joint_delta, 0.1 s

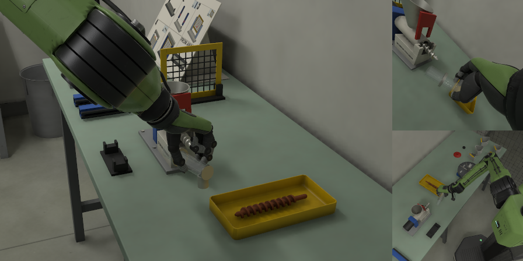R joints -40 60 115 -53 81, 323 -446 109, 3 -10 -99, 84 -54 8, 24, tips 15 27 124, 24 66 125, 6 66 125, -10 43 56. Torso joints 887. Camera -498 -746 615, 84 30 -45, 34 -94 1

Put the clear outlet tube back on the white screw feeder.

R523489472495521485t501519494i499491498m500490497r500500500
